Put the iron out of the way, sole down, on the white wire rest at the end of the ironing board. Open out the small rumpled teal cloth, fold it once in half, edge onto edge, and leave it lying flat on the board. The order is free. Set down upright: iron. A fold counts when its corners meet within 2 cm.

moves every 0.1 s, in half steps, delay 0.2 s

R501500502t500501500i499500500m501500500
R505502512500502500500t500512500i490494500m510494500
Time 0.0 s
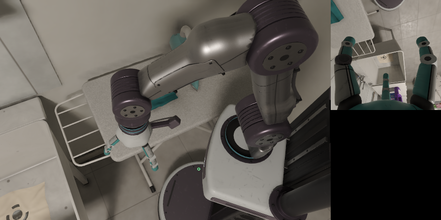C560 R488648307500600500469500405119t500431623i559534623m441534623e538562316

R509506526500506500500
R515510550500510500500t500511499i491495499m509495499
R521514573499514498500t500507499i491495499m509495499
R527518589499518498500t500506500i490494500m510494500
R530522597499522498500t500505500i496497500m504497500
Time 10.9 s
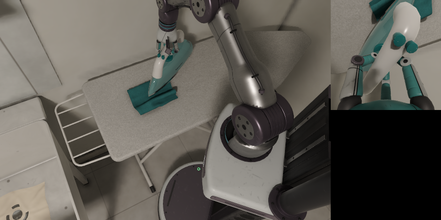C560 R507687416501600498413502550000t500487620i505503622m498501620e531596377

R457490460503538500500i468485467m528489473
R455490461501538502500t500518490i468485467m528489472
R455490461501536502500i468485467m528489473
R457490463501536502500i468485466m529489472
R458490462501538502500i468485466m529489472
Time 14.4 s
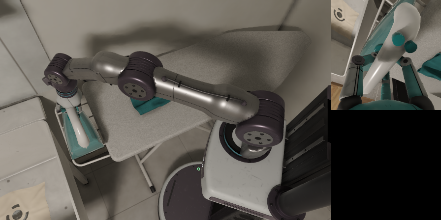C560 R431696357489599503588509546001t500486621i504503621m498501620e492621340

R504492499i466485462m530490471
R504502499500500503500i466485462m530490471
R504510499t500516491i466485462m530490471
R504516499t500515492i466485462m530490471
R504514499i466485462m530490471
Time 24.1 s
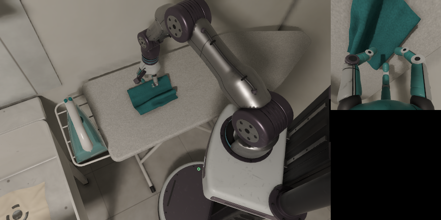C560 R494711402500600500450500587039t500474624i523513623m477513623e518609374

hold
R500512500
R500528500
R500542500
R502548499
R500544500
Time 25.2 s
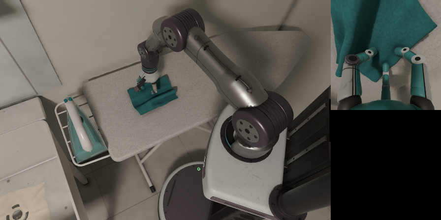C560 R494723402500600500450500587039t500474624i523513623m478513623e516619376

Rt500500499
R502504499
R502502499
Rm498501501
Ri501501500
hold
R501500502
R496500511
R488502523m498501502
R482502535
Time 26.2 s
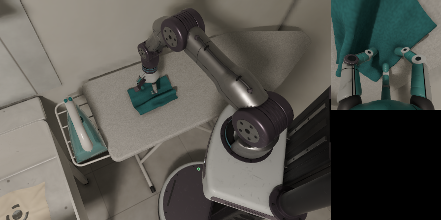C560 R494723402500600500450500587039t500474623i523513623m477513623e516619376

R477502542i502501501
R474502547
R474502547m497502501
R479502541i502501501
R484502534
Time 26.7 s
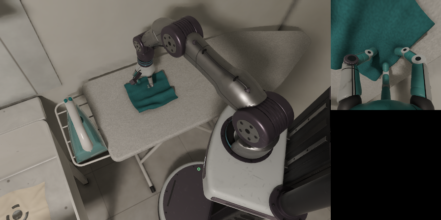C560 R489723410500600500450500587038t500474623i523513623m478513623e516627377

R491502520
Ri502501501m496502500
hold
hold
R501482502t500488501i514508501m484509500
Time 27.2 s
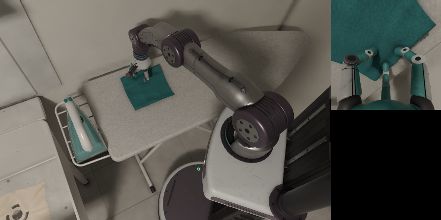C560 R485723417500600500450500587039t500474623i523513623m478513623e517637378

R503464497t500476500i528516499m471517498
R514456473t500472500i532519497m469518497
R530456445i518510498m483510499
R545472419i505503499m496502500
R554492404
R554502402
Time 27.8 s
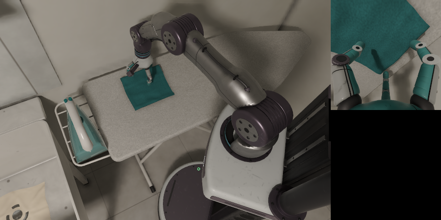C560 R488716412500600501450499587101t500447623i551530622m448530622e516621377

R550504407
R541504427499502498500
R529502450
R515500475
R505500491
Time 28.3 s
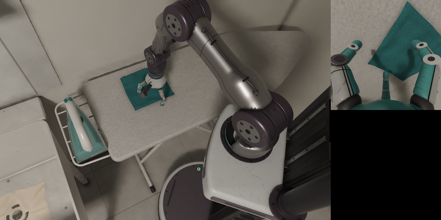C560 R500715389499600501450499587101t500444623i550529623m450529623e517605372

hold
hold
R500510497499502498500
R499522493500504500500
R498532491500506500500
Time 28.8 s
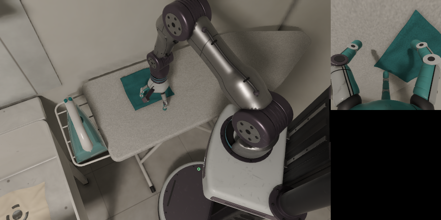C560 R502715386500600500451500587101t500444623i550529623m450529623e516604371

R499538493500506500500
R501536494500504500500
R500528497
R500514500
Ri499500501m501499501
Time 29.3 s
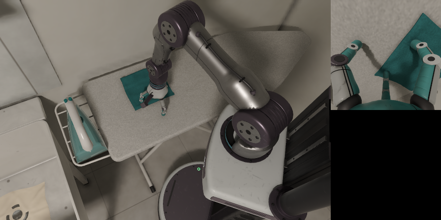C560 R502724384500600500454500589101t500444623i550529623m450529623e514611372

hold
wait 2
R501506502i499499501m502499501
R501504502
R500502500
Rm502499501
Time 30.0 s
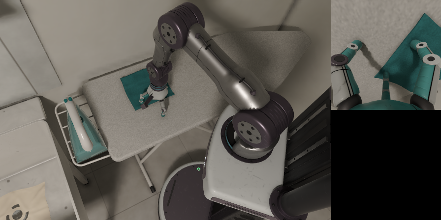C560 R502724384499600501455499589101t500444623i550529623m450529623e514612372

Ri499499501
R505502493m503498501
R510502484
R516502472i498499501m503498501
R521502459
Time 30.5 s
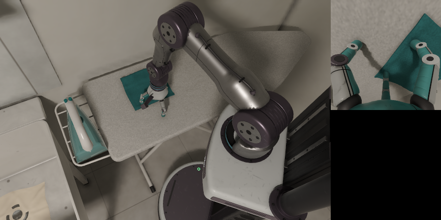C560 R502724383499600501455499589101t500444623i550529623m450529623e514611372

R526502453
R528502452
R526502453i497498500
R525502451
R525502451i496498500
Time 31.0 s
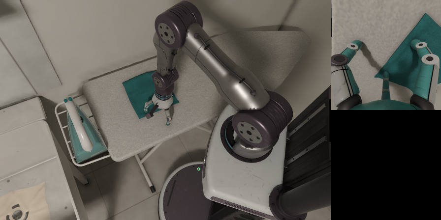C560 R507724373499600501455499589101t500444623i550529624m451528623e512609369

R526502453
R526502453m503498501
R526502453
R524502457
R522502464i499499501
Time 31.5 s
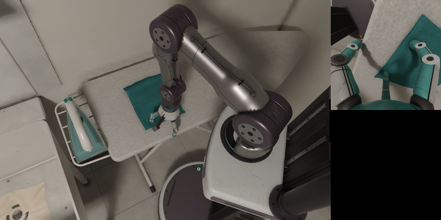C560 R513724361499600501455499589099t500444623i548528623m450529623e509609366

R515502475
R510502487m504498501
hold
hold
hold
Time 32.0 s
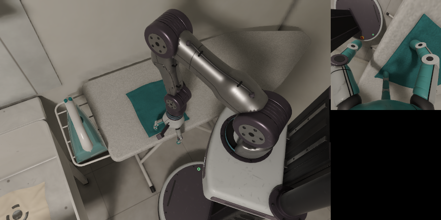C560 R516724355499600501455499589100t500444623i549528623m450529623e506610363

R503486497t500512500i490494500m511494500
R501468502m510494500
R492454519i491495499m509495499
R482450541t500505500i491495500m509495500
R469466567t500503500i490494500m510494500
R459486585t500504500i490494500m510494500
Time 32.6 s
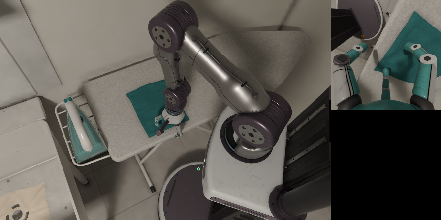C560 R515717357500600500455500589077t500455623i539523623m461523623e508604363

R455496594t500506500i490494500m510494500
R455496594t500510500i489494500m511494500
R455496594500502500500t500512500i495497500m505497500
R454498592t500512500i495497500m505497500
R456498588t500502500i496498499m504498499
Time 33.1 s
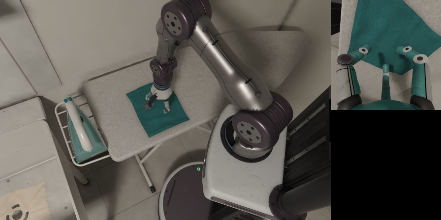C560 R504713380501600500455501589049t500464623i525514623m475514623e515600368

R461498581t500510497i483490494m517490494
R470498564t500503499i496498499m504498499
R479498543t500513497i488493495m512493495
R489498522t500500502i507504503m493504503
hold
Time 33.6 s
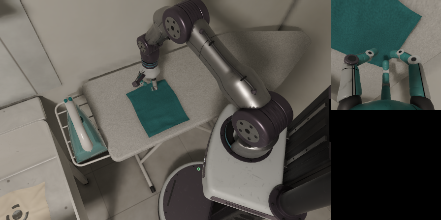C560 R494713400501600499455501589025t500476622i514508621m486508621e517609373

hold
hold
Rt500491500i492495500m508495500
Rt500489499i493496501m507496501
Rt500491500i492496501m508496501
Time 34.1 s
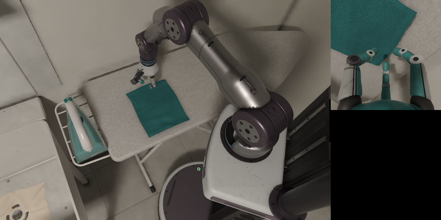C560 R493713402500600500455501589034t500476623i520512623m480512623e517611374

Ri492495499m508495499
Ri493496499
hold
hold
hold
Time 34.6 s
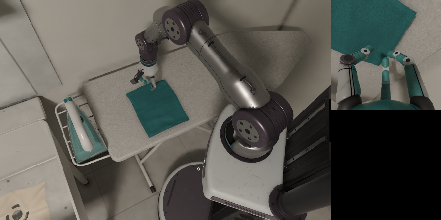C560 R493713402500600500455501589023t500465623i509505624m491505623e517611374

hold
R498510507
R493524511
R491536515
R490542516500498500500
R493538511
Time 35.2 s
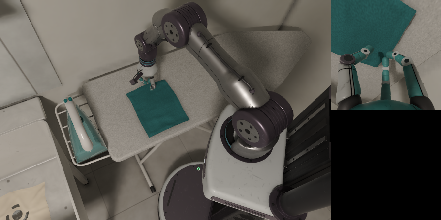C560 R492716403501600499455501589021t500465624i507504623m492504623e516614375

R498530504
R500516500
hold
hold
hold
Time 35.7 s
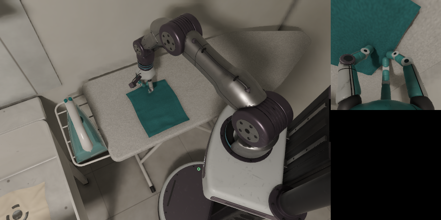C560 R490724405501600499455501589021t500465624i507504623m493504623e515623376

R500502500
hold
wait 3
Rt500515500
Rt500516500
Rt500519498
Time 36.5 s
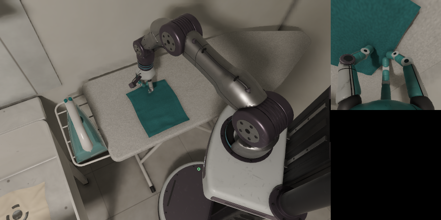C560 R490724405501600499455501589020t500465624i507504623m493504623e515623376

Rt500520495
Rt500520493
Rt500519493
Rt500518492
hold
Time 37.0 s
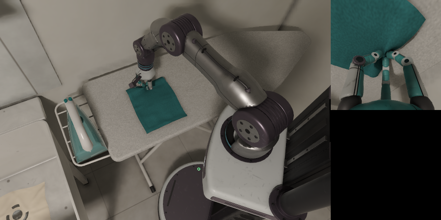C560 R490724405501600499455501589005t500489622i507504623m493504623e515623376

Rt500517491
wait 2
R503490497
R506478492
R510464484
R512454477
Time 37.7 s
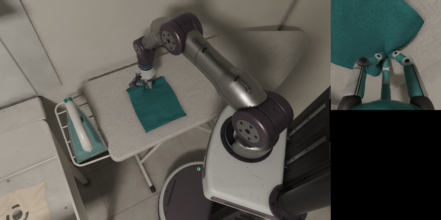C560 R491722404500600500455501589006t500494622i509505624m490506624e515622376

R516454469
R521462462500500500500
R524478454
R528490449
R527500447
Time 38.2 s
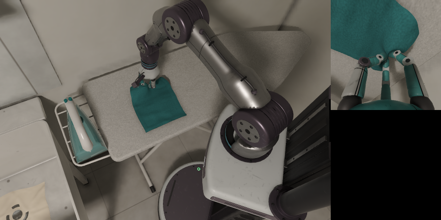C560 R494712397500600500455500589005t500496621i511506625m490506624e516609373

R526504450
R526508453
R524512457
R521516459
R520518461
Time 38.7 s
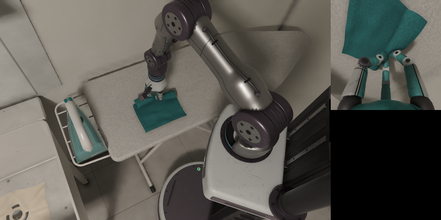C560 R501713384500600500455500589005t500496621i511506625m489506624e516602369

R519518464
R519518466
R517516470
R514514476
R509508485
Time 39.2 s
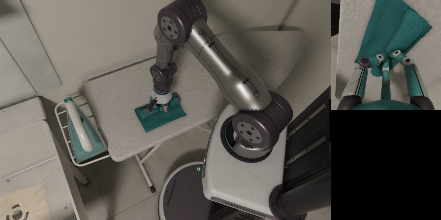C560 R506718374500600500455500589005t500496621i511506625m489506624e514603368

hold
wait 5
Rt500502498
Rt500487501
Rt500487501
Rt500485502
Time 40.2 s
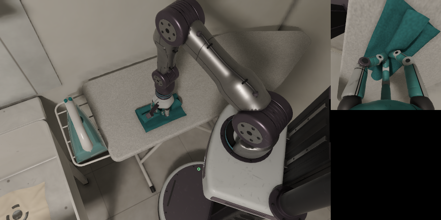C560 R507719372500600500455500589006t500496621i511506625m490506624e512605367

Rt500482502
Rt500482501
hold
hold
hold
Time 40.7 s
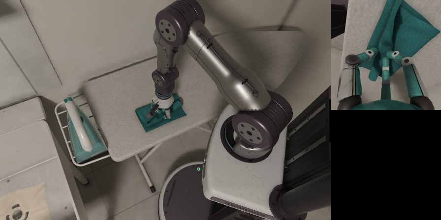C560 R507719372500600500455500589017t500472623i507504623m492504623e512605367

hold
R503484500t500507500i511506500m490506500
R503468500t500495500i527516500m473515500
R502456499t500489500i530517500m470517500
R499448496
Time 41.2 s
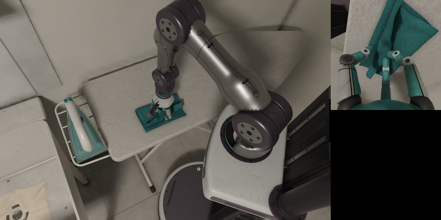C560 R507717372500600500455500589025t500468623i511507623m489506623e513604367

R495438491t500493500
R490432482
R484426471
R481422464
R478422461
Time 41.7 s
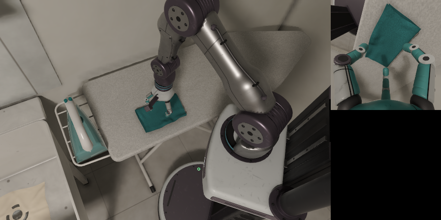C560 R505702369500600500455500589074t500456623i538522623m462522623e517590361

R478428464
R484442471
R489460480
R495480491
hold
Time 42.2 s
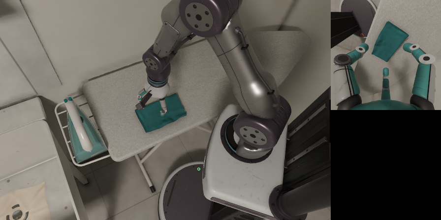C560 R500684360500600500455500589075t500456623i538522623m462522623e522576347

hold
hold
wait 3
R501500504
hold
hold
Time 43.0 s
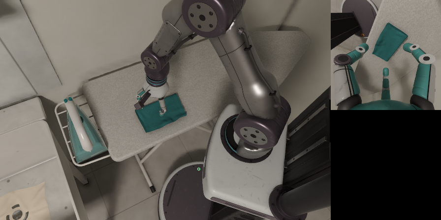C560 R499682359500600500455500589075t500456623i538522623m462522623e523574345

hold
hold
hold
hold
hold
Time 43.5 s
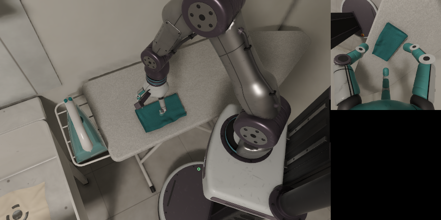C560 R499682360500600500455500589075t500456623i538522623m462522623e523574345

hold
hold
hold
hold
hold
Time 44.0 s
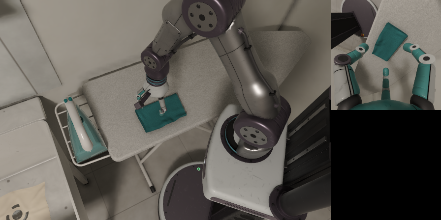C560 R499682360500600500455500589075t500456623i538522623m462522623e523574345

done
